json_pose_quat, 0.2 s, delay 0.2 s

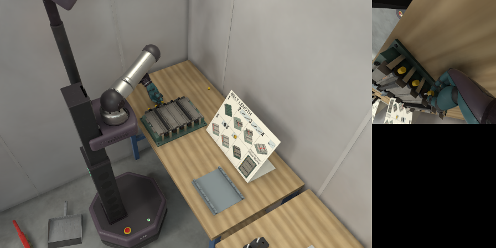R 403 197 56, 32 -95 0, 0 0 -100, 3, tips 15 33 124, 16 60 125, 7 43 70, -9 41 62, -21 40 57. Base. Camera -173 -1131 1488, 32 57 -75, 87 -49 1
{"arm": {"position": [0.403, 0.197, 0.056], "rotation": [0.113, -0.114, 0.697, -0.698], "gripper": 0.003, "thumb": [0.015, 0.033, 0.124], "index": [0.016, 0.060, 0.125], "middle": [0.007, 0.043, 0.070], "ring": [-0.009, 0.041, 0.062], "little": [-0.021, 0.040, 0.057]}, "base": [0.000, 0.000, 0.000]}

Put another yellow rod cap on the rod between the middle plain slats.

{"arm": {"position": [0.402, 0.186, 0.054], "rotation": [0.116, -0.116, 0.702, -0.693], "gripper": 0.000, "thumb": [0.015, 0.037, 0.124], "index": [0.015, 0.056, 0.124], "middle": [0.007, 0.043, 0.071], "ring": [-0.010, 0.041, 0.062]}}
